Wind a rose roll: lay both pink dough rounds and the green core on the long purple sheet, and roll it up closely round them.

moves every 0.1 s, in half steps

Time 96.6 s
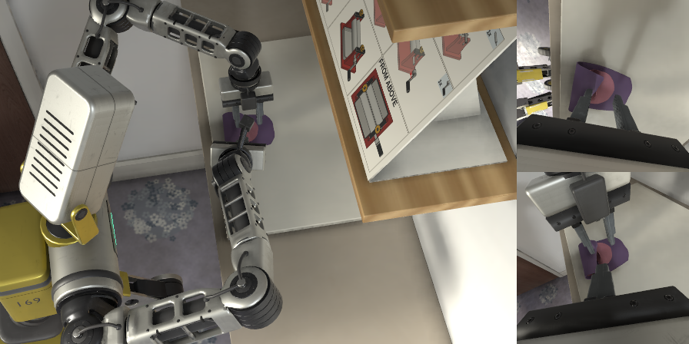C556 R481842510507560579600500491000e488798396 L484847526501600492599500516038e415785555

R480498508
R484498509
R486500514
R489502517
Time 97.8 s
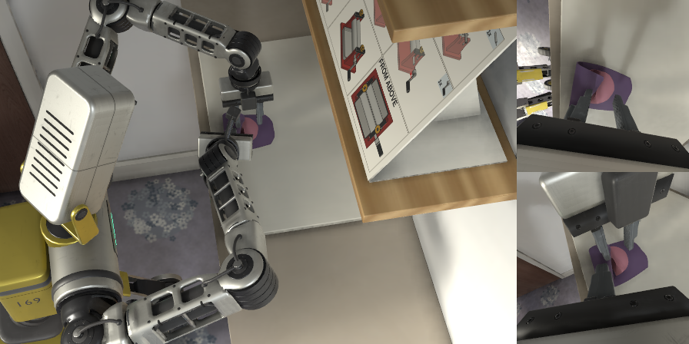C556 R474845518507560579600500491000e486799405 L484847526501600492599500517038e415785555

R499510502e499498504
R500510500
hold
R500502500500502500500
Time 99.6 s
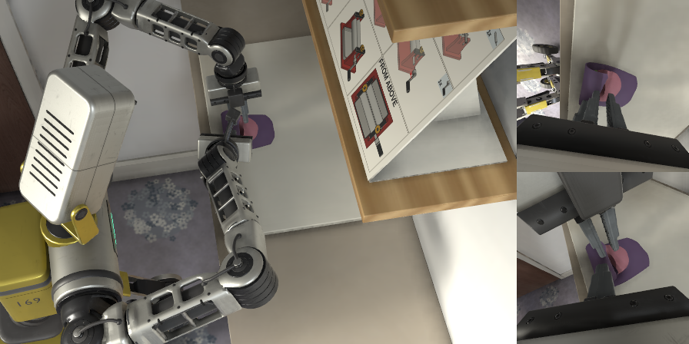C556 R474846518508560579600500490000e486799406 L478844525509599490598493517014e408786558

L475498497499500491496
L478500496502500490500
L481500495502500490500
L482502496501500492500
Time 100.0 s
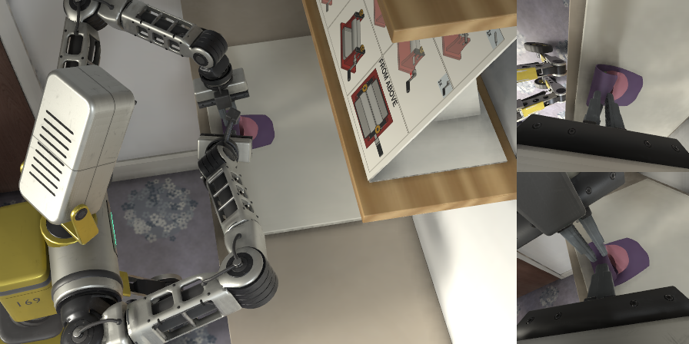C556 R474846518508560579600500490000e486799406 L474844524516598490598485516010e400789561

L484502496501500492490
L484504496501500492500
L486504497501500492500
L492504499
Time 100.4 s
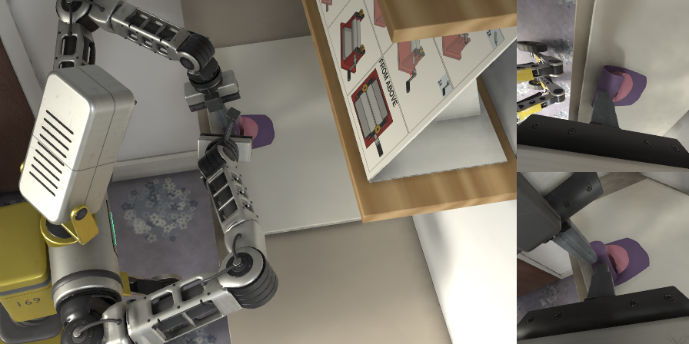C556 R474846518508560579600500490000e486799406 L471844524522597491596479516000e395792563

L498502499501500498500
hold
hold
L502502501501500503514
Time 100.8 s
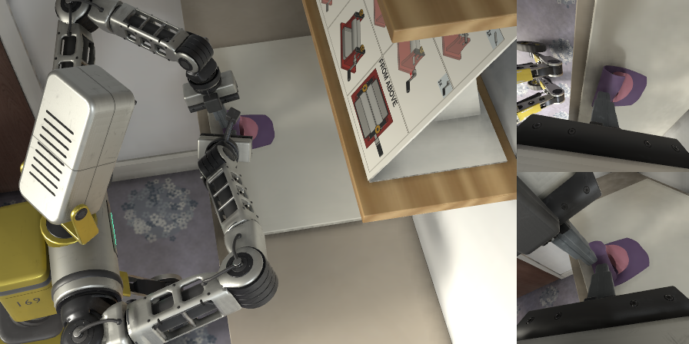C556 R474846518508560579600500490000e486799406 L471845523523597491596479516000e395793563

L504506501502500505509
L504506500504500508500
L504506501504498508500
L504504501502498507500
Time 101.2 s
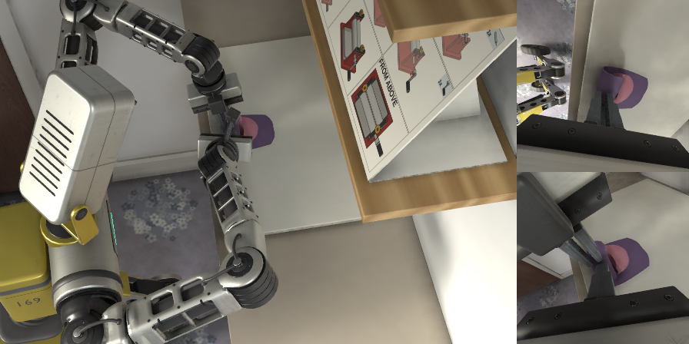C556 R474846518508560579600500490000e486799406 L472846524518598494597484517008e398790562

L502506501500500506500
L501506498500500506500
L502504501
L502504501499500504500
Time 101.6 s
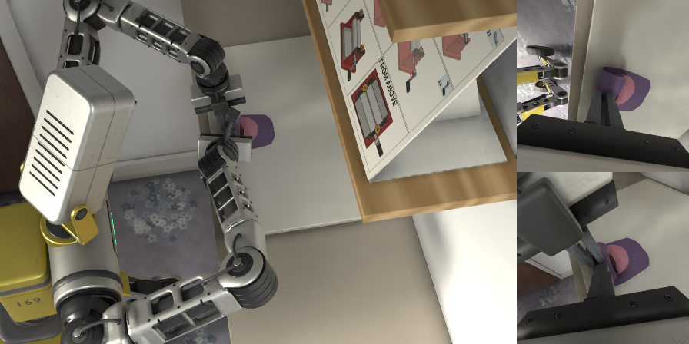C556 R474846518508560579600500490000e486799406 L472847524514599494598487517008e400789561

L500506500499500504500
hold
L500502500499500502500
hold
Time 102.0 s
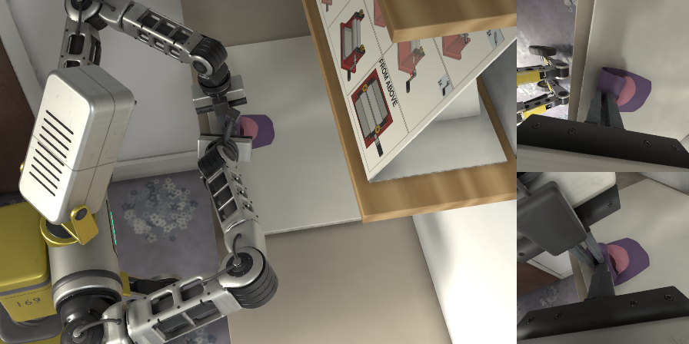C556 R474846518508560579600500490000e486799406 L472847524512599493598489517008e401789561

hold
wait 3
R501494496
R503490493
R504488491
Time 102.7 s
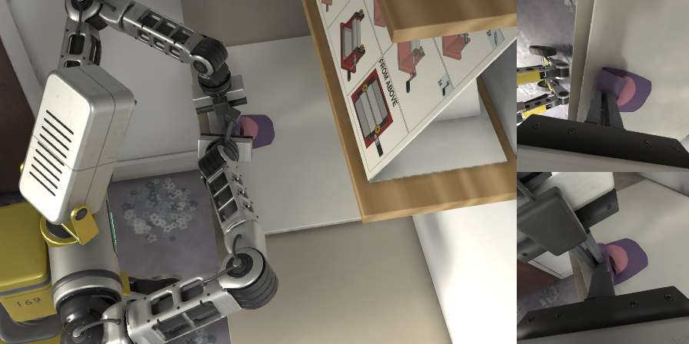C556 R475845518508560579599500490000e486798405 L472847524512599493598489517008e401789561

R502490488
R507492486 L504500501499500502500
R513494483 L506500500
R520496482 L508502501500498504500
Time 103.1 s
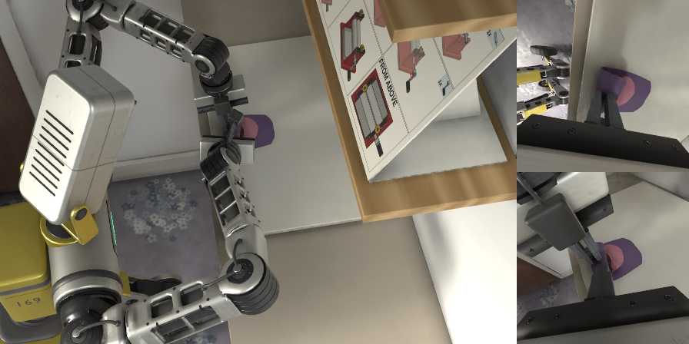C556 R476843515508560579600500490000e487797402 L473847524511599492598490517008e402788560

R524498481 L508502501500498504500
R526498482 L510502502500498504500
R525498486 L508502501499498504497
R522498491 L508500501499498504500
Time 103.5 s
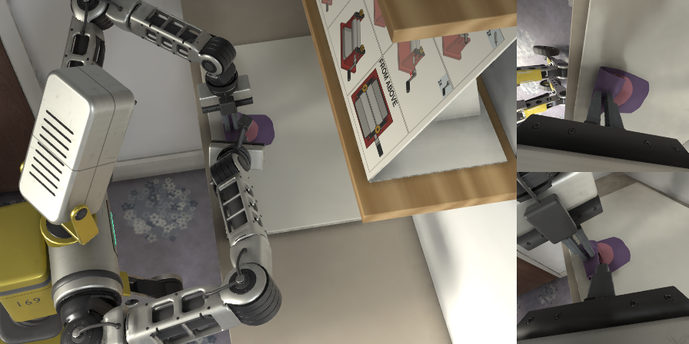C556 R481843511508560579600500490000e488798397 L474848524508599493598494518008e405787559

R520500497 L508500501499498504500
R518500498 L508502501499498504509
R517502500 L507502503499498504500
R515502501 L507502503
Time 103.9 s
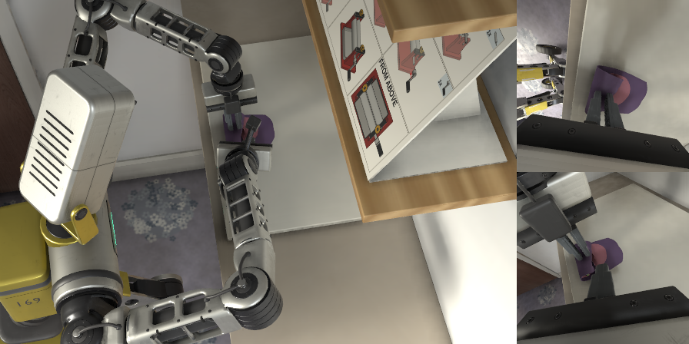C556 R485843510508560579600500490000e488799396 L476848524505600492598497520008e407786558

R515502501 L507500503500498504497
R515502501 L508500501
R515504501 L508500501499498504500
L506502502499500502508
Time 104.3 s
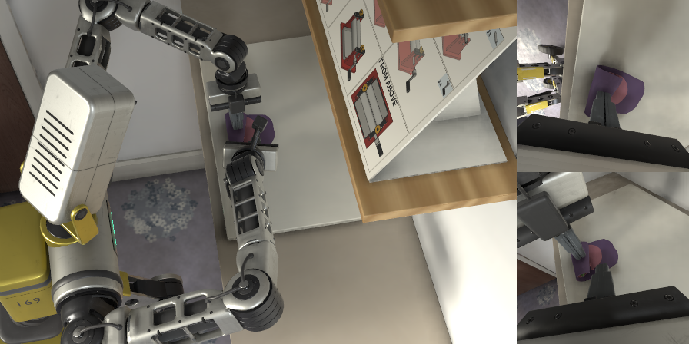C556 R488843511508560579600500490000e489800396 L477847524503600492598499521000e410785557

L502502501
hold
hold
hold
L504502501499500504500
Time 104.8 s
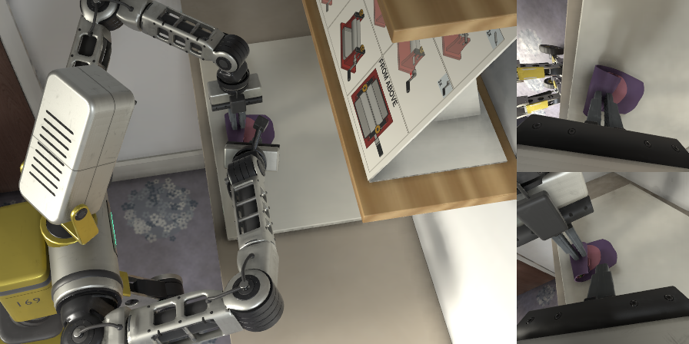C556 R488843511508560579600500490000e489800396 L478848525502600492598500521007e410785557

L506502500498500510500
L508502501498500512500
L506504500498500512500
L506504500496500509500
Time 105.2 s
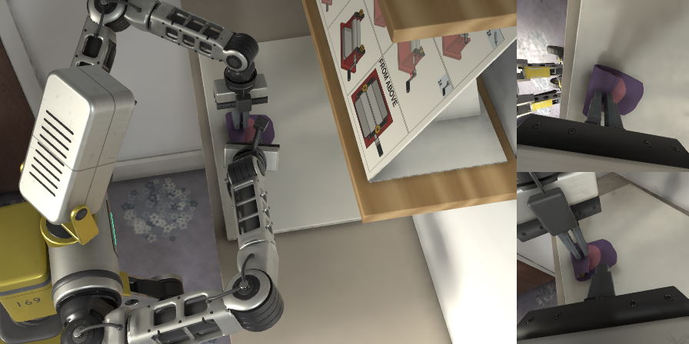C556 R488843511508560579600500490000e489800396 L479848525494599490598508521007e415784555

L506504500498500510500
L506502500498500512500
L508502501498500512500
L508502501498500510500
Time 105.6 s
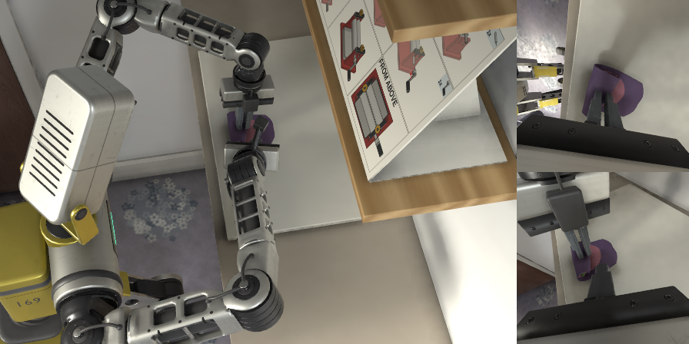C556 R488843511508560579600500490000e489800396 L480848525486598488597516520007e420784553

L506502500498500510500
L504500501
L502500501
hold
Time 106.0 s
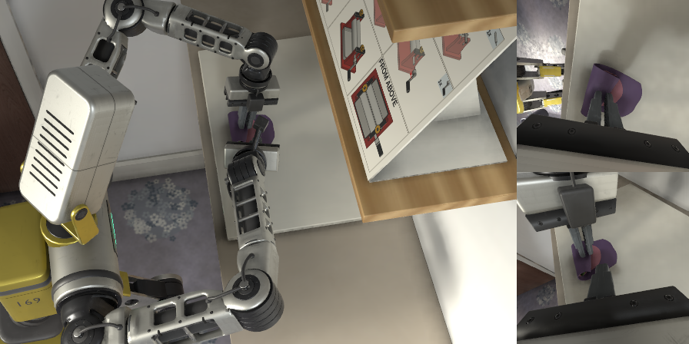C556 R488843511508560579600500490000e489800396 L481848525481597487596521520007e423784551

hold
hold
R482500496
R465500491
R459500491
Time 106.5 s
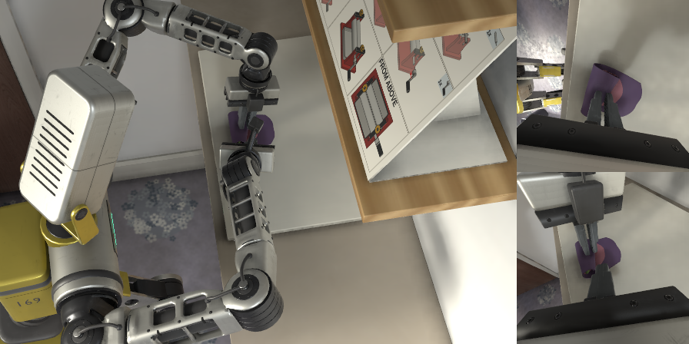C556 R485843510508560579600500490000e488799395 L481848525482597487596521520007e423784551

R462500492
R468500494
R470500495e497490501
R473500498
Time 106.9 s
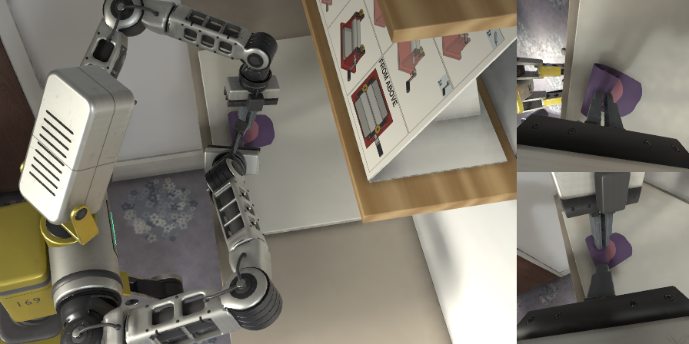C556 R478843508508560579599500490000e488797395 L481848525482597487596521520007e423784551

R477502500500498500500
R478506507
R478510513
R481514523
